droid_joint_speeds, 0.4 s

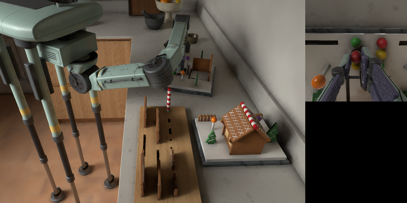R joints -4 105 -75 100 -73 102 -89, 493 401 66, 0 0 -100, -29 96 0, 18. Torso joints 619. Base. Camera 977 -648 682, -43 69 -59, 85 53 0

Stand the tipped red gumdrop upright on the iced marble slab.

[0.00, -0.01, -0.01, 0.01, -0.01, -0.01, 0.00, 0.89, 0.000, 0.000, 0.000, 0.000]
